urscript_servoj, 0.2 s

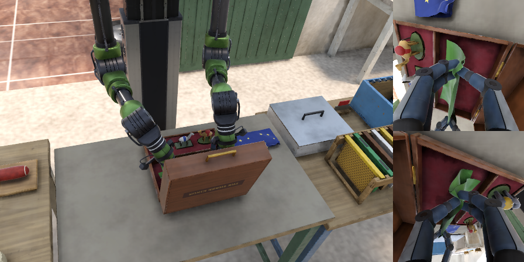R joints -6 4 98 28 -72 167, 501 -81 85, -21 29 -94, -90 -43 6, 0, tips 0 -5 142, 12 7 144, -12 6 144. L joints -17 5 100 -10 -79 -160, 499 105 86, -21 0 -98, 98 6 -21, 0, tips 0 4 142, 12 -7 145, -12 -7 144. Torso joints 716. Base. Camera 1184 -293 985, -65 28 -71, 32 94 9
servoj([-0.1119, 0.0612, 1.7149, 0.4902, -1.2541, 2.9194]) # right
rq_move(255) # right
set_thumb([0.000, -0.005, 0.142]) # right
set_index([0.012, 0.007, 0.144]) # right
set_middle([-0.012, 0.006, 0.144]) # right
servoj([-0.2975, 0.0932, 1.7368, -0.1822, -1.3763, -2.7928]) # left
rq_move(255) # left
set_thumb([0.000, 0.004, 0.142]) # left
set_index([0.012, -0.007, 0.145]) # left
set_middle([-0.012, -0.007, 0.144]) # left
set_torso([0.716])
set_base([0.000, 0.000, 0.0000])

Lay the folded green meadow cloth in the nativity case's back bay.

servoj([-0.1107, 0.0750, 1.6848, 0.4883, -1.2300, 2.9142]) # right
set_thumb([0.000, 0.010, 0.134]) # right
set_index([0.012, -0.005, 0.139]) # right
set_middle([-0.012, -0.006, 0.138]) # right
servoj([-0.2933, 0.1045, 1.7060, -0.1821, -1.3491, -2.7920]) # left
set_thumb([0.000, -0.009, 0.134]) # left
set_index([0.012, 0.006, 0.139]) # left
set_middle([-0.012, 0.005, 0.139]) # left
set_base([0.000, 0.000, 0.0001])
